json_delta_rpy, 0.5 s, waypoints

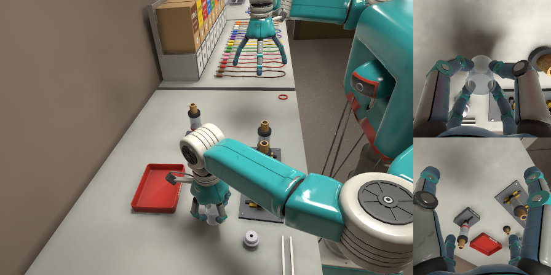R 417 -48 256, 0 0 -100, 0 100 0, 126, tips 0 -73 123, 72 0 123, 0 72 123, -72 0 123. L 521 341 41, 0 0 -100, 67 -74 0, 31, tips 0 21 123, 23 0 123, 0 -23 123, -21 0 123. Base. Camera 425 689 564, 19 -76 -63, -98 -16 -10

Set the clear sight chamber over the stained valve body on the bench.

{"right": {"position": {"x": 0.0, "y": -0.1, "z": 0.0}, "rotation": {"roll": 0.0, "pitch": -0.1, "yaw": 0.0}}, "left": {"position": {"x": -0.5, "y": 0.1, "z": -5.8}, "grip": 0.13, "thumb": {"thumb_x": 1.0, "thumb_y": -16.1, "thumb_z": -8.0}, "index": {"index_x": -25.9, "index_y": 0.0, "index_z": -13.9}, "middle": {"middle_x": 5.0, "middle_y": 25.0, "middle_z": -13.0}, "ring": {"ring_x": 20.0, "ring_y": 0.0, "ring_z": -9.0}}, "base": {"forward": 0.3, "left": 0.0, "turn_left": 0.0}}
